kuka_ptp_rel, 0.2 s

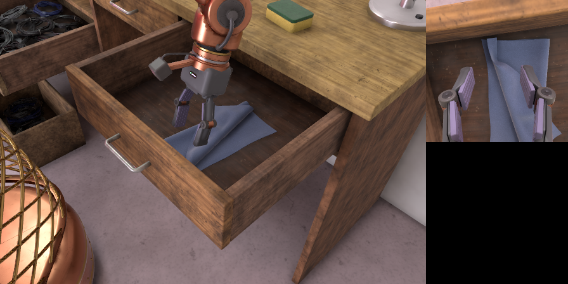R joints 117 26 -21 7 -3 29 -26, -1 -608 716, -25 24 -94, 77 64 -5, 56. Torso joints 537. Camera -506 -659 1188, 71 1 -71, 3 -100 2

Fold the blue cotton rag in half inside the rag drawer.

PTP_REL {A1 -0.20, A2 -2.89, A3 -1.23, A4 2.29, A5 7.73, A6 -1.43, A7 -3.61}
GRIP(96.0)
